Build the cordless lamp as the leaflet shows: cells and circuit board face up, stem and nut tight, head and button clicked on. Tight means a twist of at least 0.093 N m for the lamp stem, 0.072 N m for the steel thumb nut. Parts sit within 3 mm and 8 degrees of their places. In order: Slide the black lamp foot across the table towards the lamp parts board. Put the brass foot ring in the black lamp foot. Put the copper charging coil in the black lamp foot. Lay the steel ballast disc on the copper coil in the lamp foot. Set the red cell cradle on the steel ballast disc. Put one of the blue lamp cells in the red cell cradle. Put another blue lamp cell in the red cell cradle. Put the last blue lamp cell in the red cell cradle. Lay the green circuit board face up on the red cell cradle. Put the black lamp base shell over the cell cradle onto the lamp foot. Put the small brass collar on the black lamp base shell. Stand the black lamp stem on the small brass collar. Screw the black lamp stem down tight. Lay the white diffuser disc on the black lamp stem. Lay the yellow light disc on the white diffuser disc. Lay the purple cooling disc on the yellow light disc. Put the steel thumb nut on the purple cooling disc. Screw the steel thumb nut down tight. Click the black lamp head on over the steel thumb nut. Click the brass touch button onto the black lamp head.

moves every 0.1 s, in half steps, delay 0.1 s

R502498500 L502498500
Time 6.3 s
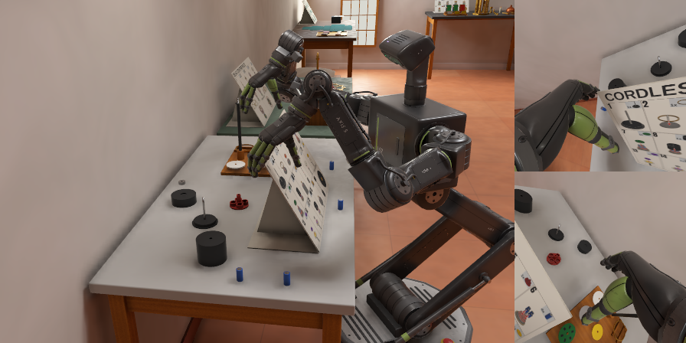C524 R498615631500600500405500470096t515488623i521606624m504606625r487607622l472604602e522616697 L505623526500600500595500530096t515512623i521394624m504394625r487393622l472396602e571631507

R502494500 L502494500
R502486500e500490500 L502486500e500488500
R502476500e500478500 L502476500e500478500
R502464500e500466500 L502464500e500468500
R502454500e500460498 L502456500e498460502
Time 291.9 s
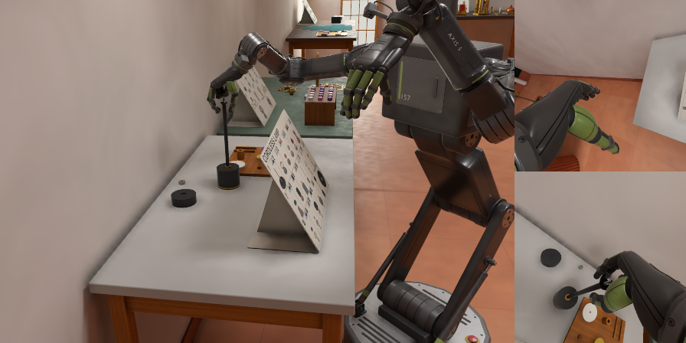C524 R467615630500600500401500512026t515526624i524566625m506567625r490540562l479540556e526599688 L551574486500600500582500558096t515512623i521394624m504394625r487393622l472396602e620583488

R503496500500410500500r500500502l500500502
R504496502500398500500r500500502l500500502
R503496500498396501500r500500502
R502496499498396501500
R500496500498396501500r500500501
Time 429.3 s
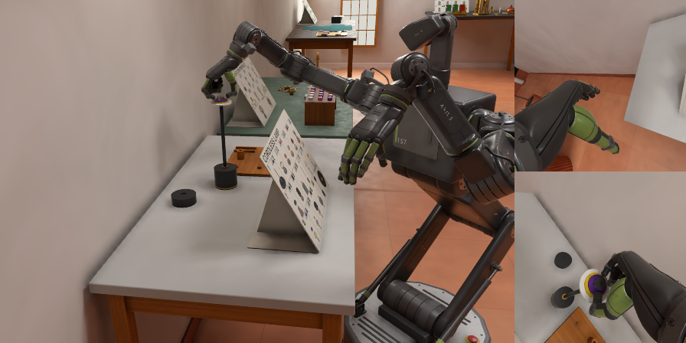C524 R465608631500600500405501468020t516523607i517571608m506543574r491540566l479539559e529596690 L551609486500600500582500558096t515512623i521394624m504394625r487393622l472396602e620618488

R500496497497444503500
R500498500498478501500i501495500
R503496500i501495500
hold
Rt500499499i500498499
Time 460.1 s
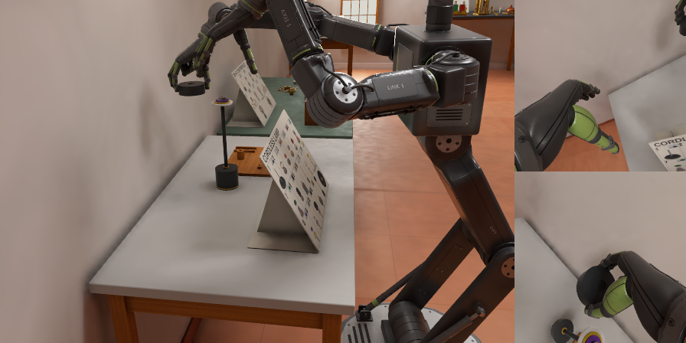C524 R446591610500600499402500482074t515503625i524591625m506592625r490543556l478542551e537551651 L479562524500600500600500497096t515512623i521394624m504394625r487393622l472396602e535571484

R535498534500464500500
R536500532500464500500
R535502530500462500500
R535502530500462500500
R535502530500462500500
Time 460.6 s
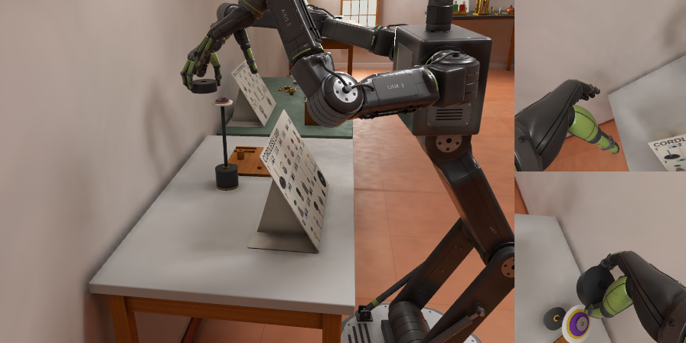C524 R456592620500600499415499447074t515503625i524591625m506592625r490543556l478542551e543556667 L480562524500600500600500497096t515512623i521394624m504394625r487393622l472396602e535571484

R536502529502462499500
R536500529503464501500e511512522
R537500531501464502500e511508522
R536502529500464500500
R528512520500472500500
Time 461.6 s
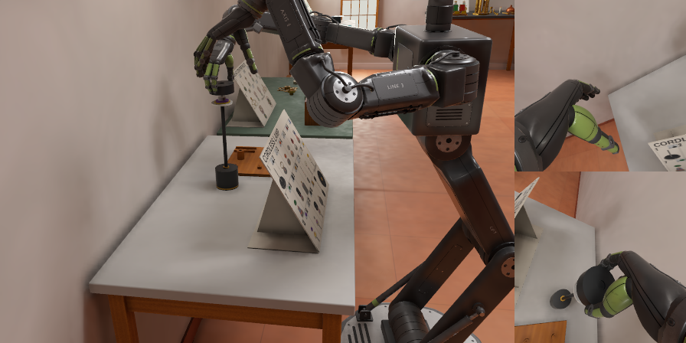C524 R467596630500600500444500417074t515503625i524591625m506592625r490543556l478542551e547562676 L479562524500600500600500497096t515512623i521394624m504394625r487393622l472396602e535571484

R502504499
R502512499
R502514499
R502512499
R503510501
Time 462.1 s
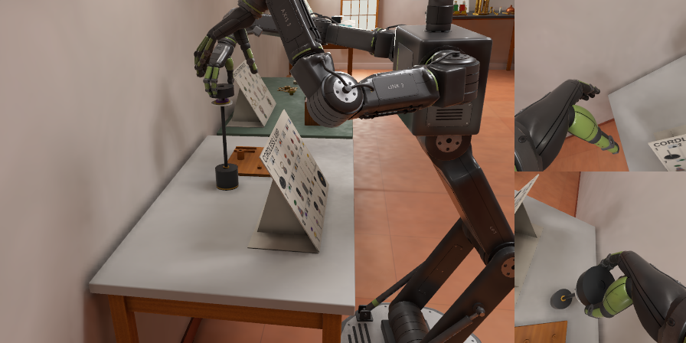C524 R466599629500600500444500417074t515503625i524591625m506592625r490543556l478542551e547563676 L480562524500600500600500497096t515512623i521394624m504394625r487393622l472396602e535571484

R503510501
hold
hold
hold
R504506498t501521500i500489501m499490500
R504516498t502528498i499486500m499487499
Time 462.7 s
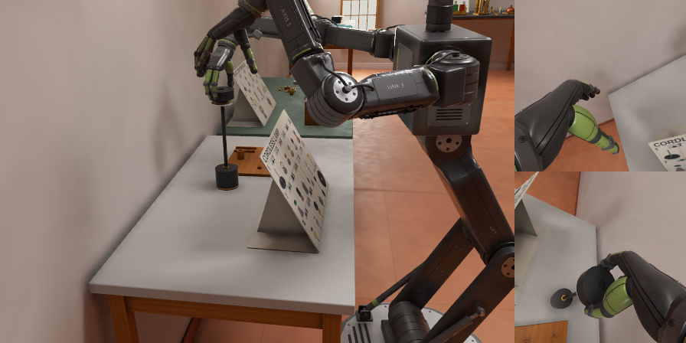C524 R466601630500600500444500417074t515503625i524591625m506592625r490543556l478542551e547564676 L480562524500600500600500497096t515512623i521394624m504394625r487393622l472396602e535571484

R504520500
R503520501t502530497i499484500m500485499
R502518499
R503520501
R503520501
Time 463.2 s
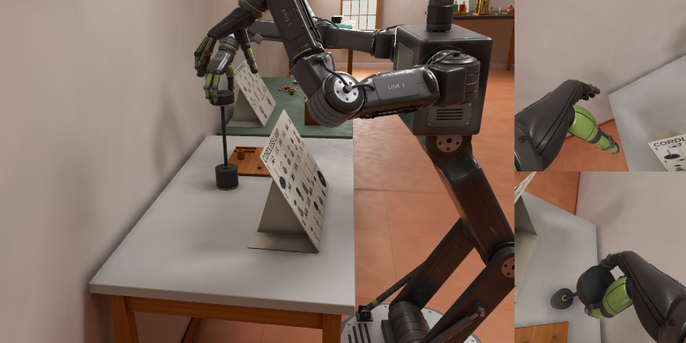C524 R466604629499600500444500417073t515503624i524590625m506591625r490543556l478542551e547566677 L480562524500600500600500497096t515512623i521394624m504394625r487393622l472396602e535571484

hold
R503506501
R503496501
hold
hold
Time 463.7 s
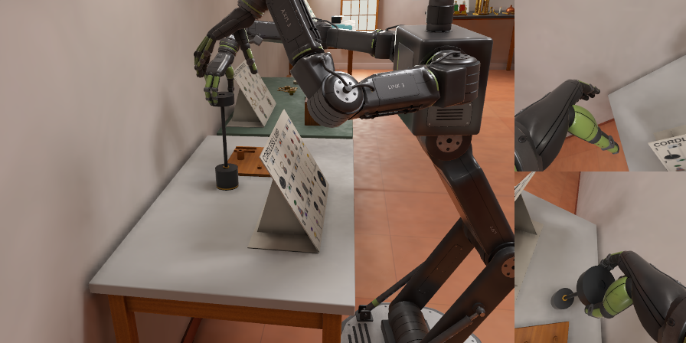C524 R466605629500600500444500417073t515503624i524590625m506591626r490543556l478542551e547566677 L479562524500600500600500497096t515512623i521394624m504394625r487393622l472396602e535571485

R504496500
hold
hold
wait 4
R504492503
R504488503
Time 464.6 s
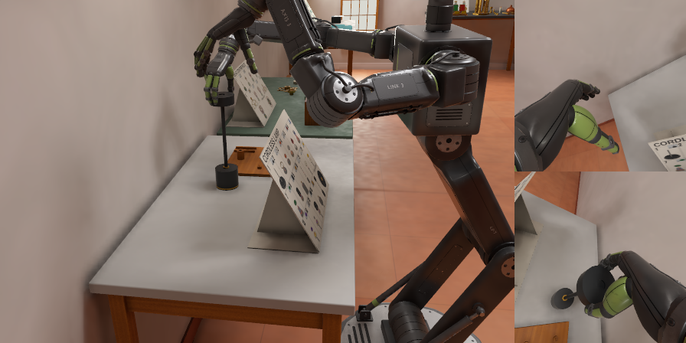C524 R466605630500600500444500417073t515504624i524591625m506591626r490543556l478542551e547566677 L480562524500600500600500497096t515512623i521394624m504394625r487393622l472396602e535571484

R504484500
R504482498
R505482496e496488493
R505484496
hold
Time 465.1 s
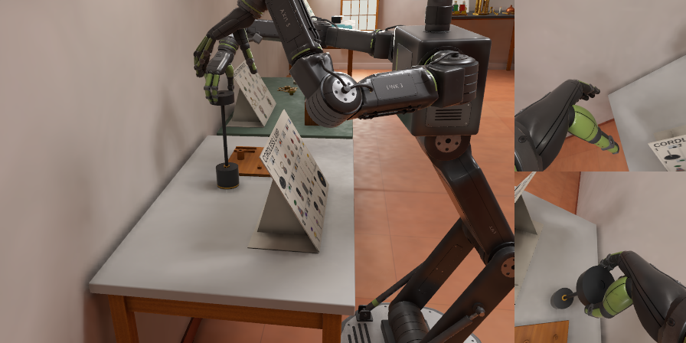C524 R466604630500600500444500417073t515503624i524590626m506591626r490543556l478542551e548565677 L479562525500600500600500497096t515512623i521394624m504394625r487393622l472396602e535571484

hold
hold
hold
R504500498
R504508498t500523499i498488500m501489499
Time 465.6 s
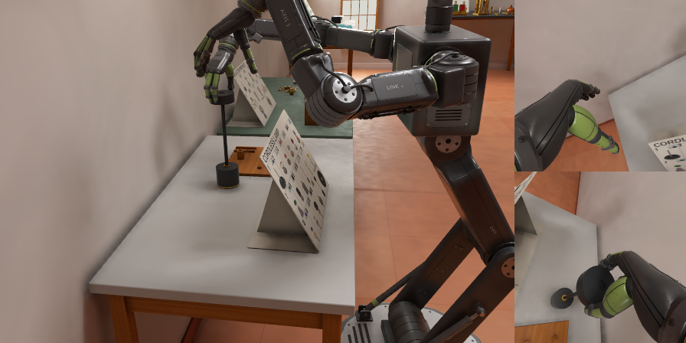C524 R466604630500600500444500417073t515503624i524590626m506591626r490543556l478542551e548565677 L479562525500600500600500497096t515512623i521394624m504394625r487393622l472396602e535571485

Rt500508500i499496500m500496500
Rt500499500i500501500m500501500
R502500499t500497500i500503500m500503500
Rt500495500i500505500m500505500
Rt500488499i500510500m500512499r500498504l500498504
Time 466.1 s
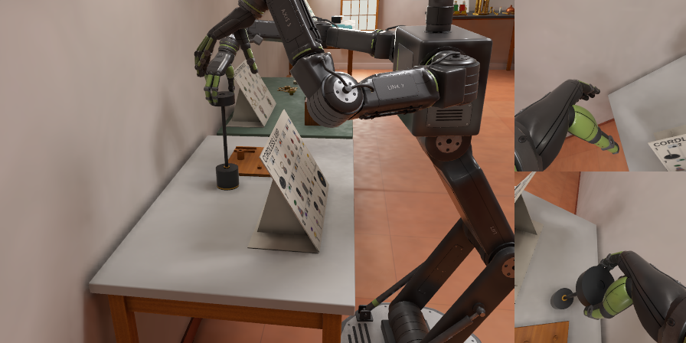C524 R466605630500600500444500417078t516500624i524593626m506593626r490543556l478542551e548566677 L480562524500600500600500497096t515512623i521394624m504394625r487393622l472396602e535571485

Rt500490499i500506500m500509499r500499503l500499503
Rt500495500i500505500r500498507l501498506
R504498500r500500504
Rr500500504l500500503
Rr500500502l500500502
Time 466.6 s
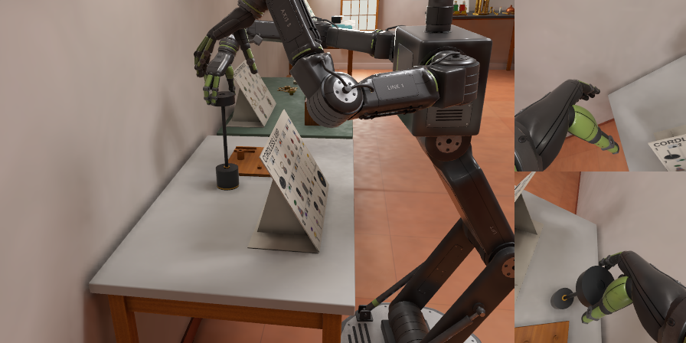C524 R466605630500600500444500417096t515490624i524603625m506603625r490541563l479539557e547566677 L480562524500600500600500497096t515512623i521394624m504394625r487393622l472396602e535571485

Rr500500502l500500502
hold
Rr500499501
Rr500499501
R504494498
R504474498
R505450502
R517436516501498502500
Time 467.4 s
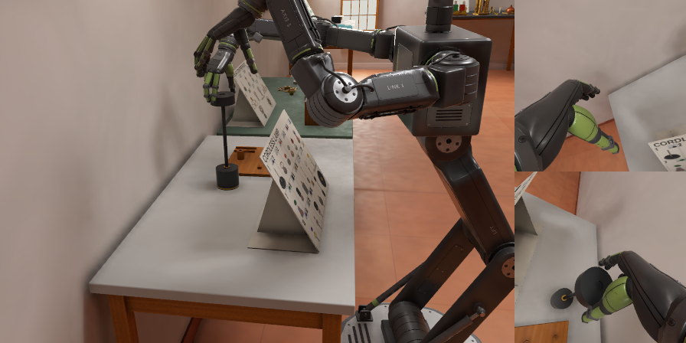C524 R466601630500600500444500417096t515491624i524603625m506603625r490540566l478539559e547565677 L480562524500600500600500497096t515512623i521394624m504394625r487393622l472396602e535571485

R532438533500494500500
R550460560500488500500e534488537
R564488580500486500500e549502554
R570504588499484498500e553512554
R572508583499484498500e556516551
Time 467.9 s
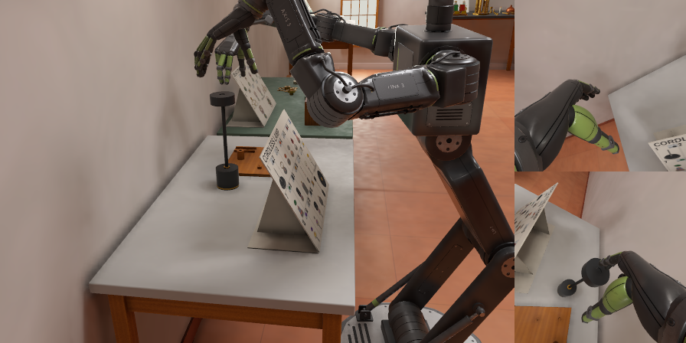C524 R478592644499600501451500413096t515491624i524603625m506603625r490540566l478539559e555561685 L480562524500600500600500497096t515512623i521394624m504394625r487393622l472396602e535571484

R573526571499482498500e556522546
R573544558500482500500
R569566537499484498500
R563576520499486498500
R560586509500486500500
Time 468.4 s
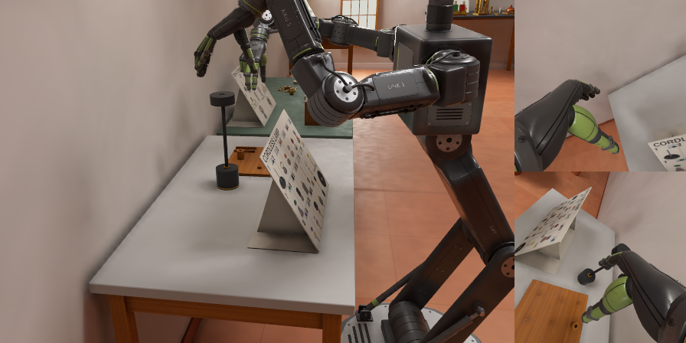C524 R496604660499600499465499406096t515491624i524603625m506603625r490540566l478539559e572568698 L480562525500600500600500497096t515512623i521394624m504394625r487393622l472396602e535571484

R558588505500488500500
R557586503500488500500
R560586504500486500500
R560590504500486500500e535512512
R560592504499488498500
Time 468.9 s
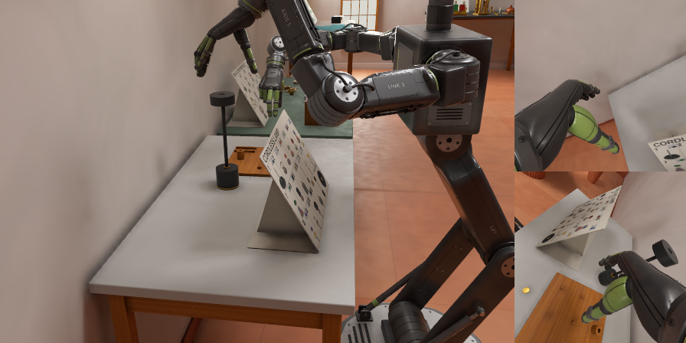C524 R511628662499600500477499403096t515491624i524603625m506603625r490540566l478539559e585575704 L480562525500600500600500497096t515512623i521394624m504394625r487393622l472396602e535571484

R560588504500488500500
R563588505500488500500
R562588503500488500500
R560590500500486500500
R560590495500488500500
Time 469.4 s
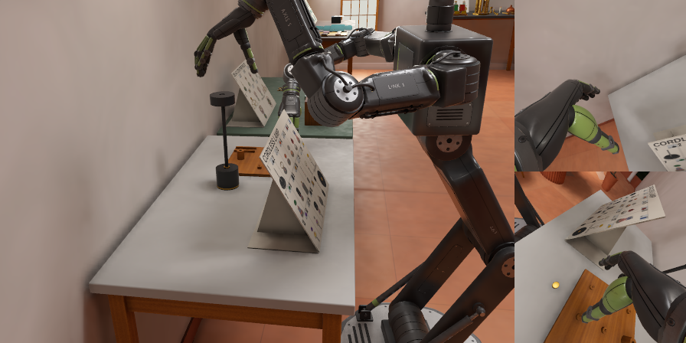C524 R527653663500600499488499401096t515491624i524603625m506603625r490540566l478539559e593578706 L480562525500600500600500497096t515512623i521394624m504394625r487393622l472396602e535571485

R558586492500490500500
R554572492500492500500
R543552492
R526526494
R510506497
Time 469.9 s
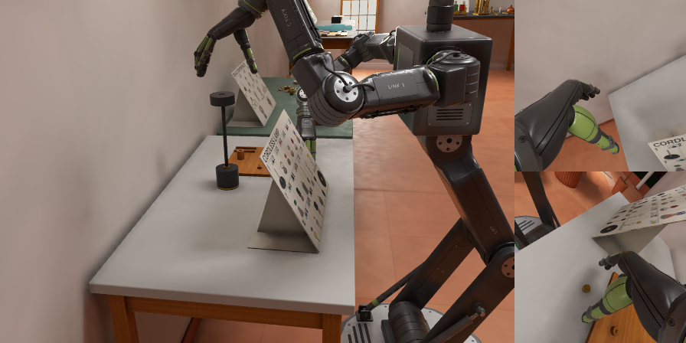C524 R540672662500600499496499400096t515491624i524603625m506603625r490540566l478539559e596582706 L480562525500600500600500497096t515512623i521394624m504394625r487393622l472396602e535571485

hold
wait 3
R498498496
hold
hold
hold
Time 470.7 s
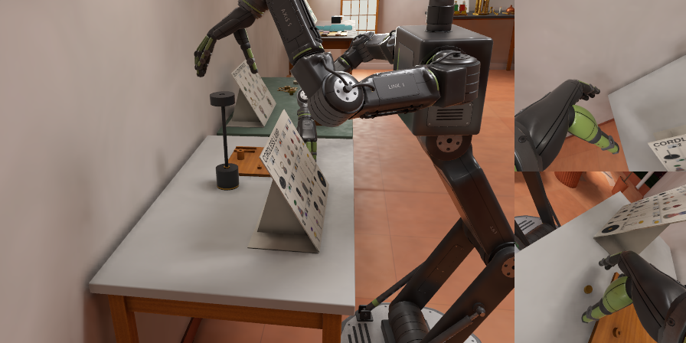C524 R540673662500600499496499400096t515491624i524603625m506603625r490540566l478539559e596582706 L480562525500600500600500497096t515512623i521394624m504394625r487393622l472396602e535571485

hold
Ri498501500m500493500
Rt500499499i496502499m499468493
Rt500498499i493502499m499447472
Rt500497499i493503498m500452455
Rm500474462
Rm501493477
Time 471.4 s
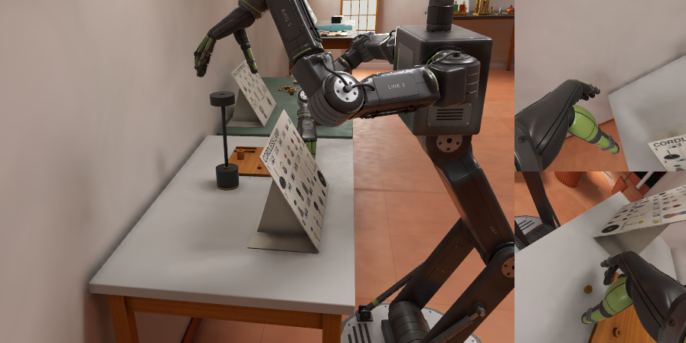C524 R540672662500600499495499400073t515489623i518603625m505551599r490540566l478539559e596582706 L480562525500600500600500497096t515512623i521394624m504394625r487393622l472396602e535571485

Rm501499495
Rm501499495
hold
Rm500500497
hold
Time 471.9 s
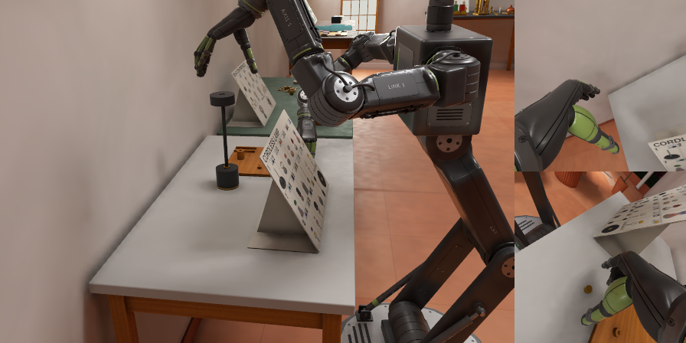C524 R540672662500600499495499400070t515488623i515601625m506543575r490540566l478539559e596582706 L480562525500600500600500497096t515512623i521394624m504394625r487393622l472396602e535571485

Rt500511501i500495500
R502508499t500516500i500489500
R501518502t500516498
R502524504t500512491i500495498
R504522503t500513484i499492488e482506495
R503518501i500488482e485502496
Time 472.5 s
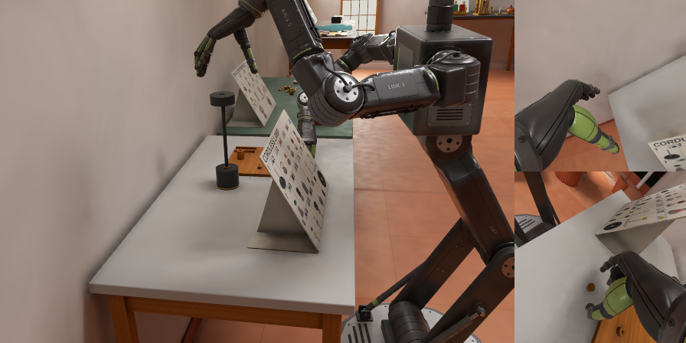C524 R540676662500600499495499400046t516507621i515590625m506544574r490540566l478539559e595584706 L480562525500600500600500497096t515512623i521394624m504394625r487393622l472396602e535571485

R502514499t501512491i501490484e489508496
R504516498t501509496i502491492
R502516499t500500499i500501501
R501516497t500502499i501496499m500500498r500500498l501500498
R503516496i500495499m500499500r500500501l501500500
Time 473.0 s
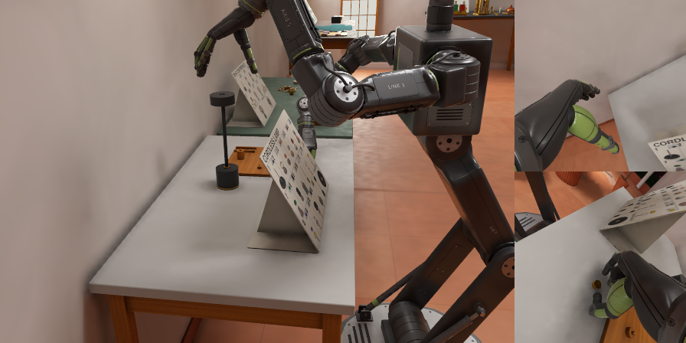C524 R540681663500600499495499400023t517521606i516575608m506544574r490540566l478539559e592585705 L480562525500600500600500497096t515512623i521394624m504394625r487393622l472396602e535571485

R504510498i500497499m500500501r500500501l500500501
R502502499t500502500i500497500m500500501
Rt500499500
Rt500501500i501496499m500500497r500500498l500500498
Rt501503500i501495500m499500500r499500500l501500500
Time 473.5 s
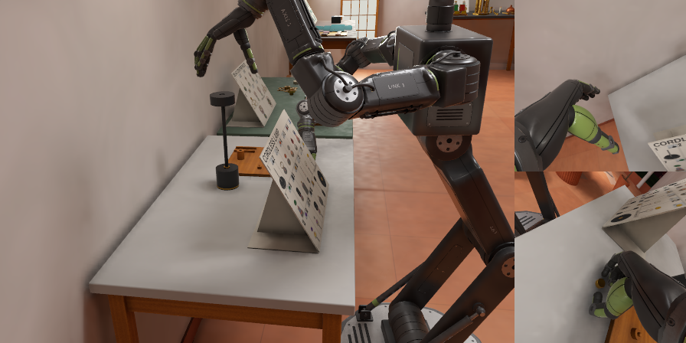C524 R540684663500600499495499400020t516523606i517571608m506544574r490540566l478539560e591587704 L480562525500600500600500497096t515512623i521394624m504394625r487393622l472396602e535571485

Rm500500501r500500501
Rt501504501i500496501r500500501l500500501
Rt500503500i500495500
Rt500503500i500495500
Rt500503500i501495500
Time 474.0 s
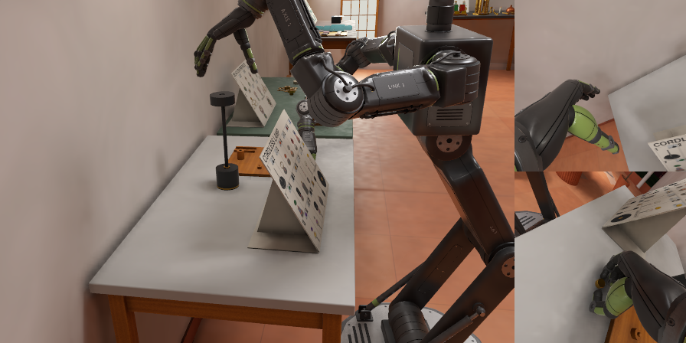C524 R540684663500600499495499400012t517527607i518564608m506543574r490540566l479539560e591587704 L480562525500600500600500497096t515512623i521394624m504394625r487393622l472396602e535571485

Rt500503500i500495500
Rt500503500i500495500
Rt500500499i500499500
Rt501501499i501498498m500500499r500500499l501500499
Rt501503498i501497497m500500497r500500497l501500497
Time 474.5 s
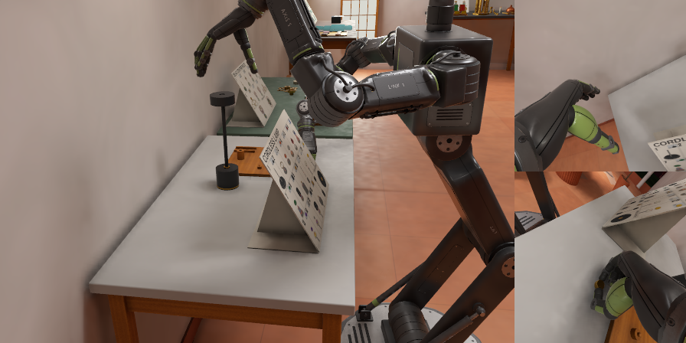C524 R540684663500600499495499400007t517530607i518559609m506543574r490540566l478539560e591587704 L480562525500600500600500497096t515512623i521394624m504394625r487393622l472396602e535571485

hold
R501492497t500503499i500496499m500500497r500500497
R501486497m500500497r500500497l500500498
R502482499i501495498m500500497l500500498
R503482501m500500497r500500497l500500498
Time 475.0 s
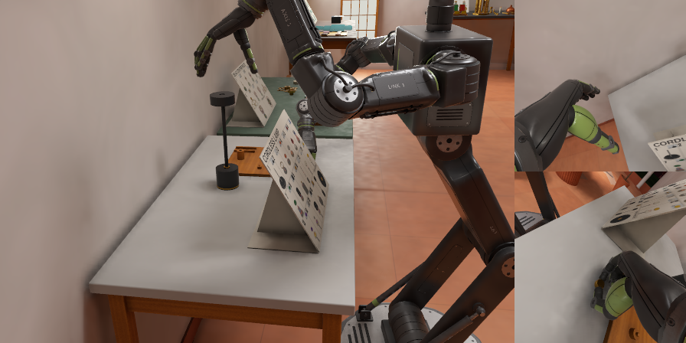C524 R540683662500600499495499400005t518532606i518560608m506544570r490540562l479539556e592586705 L480562525500600500600500497096t515512623i521394624m504394625r487393622l472396602e535571485

R502488499m500500497r500500497l501501498
R502494499502498499500
Rm500500497r500501498l500501498
R501498497500500500500
hold
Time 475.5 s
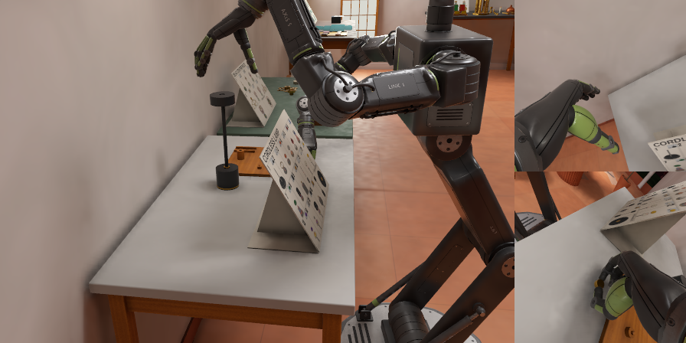C524 R540681663500600500496500400005t518532606i519560608m506544566r490540559l479540553e593585705 L480562525500600500600500497096t515512623i521394624m504394625r487393622l472396602e535571485

R501492497m500501499r499502499l500501499
R490466498500502500500
R478436500500504500500
R466414499501506502500
R462406496502506499500
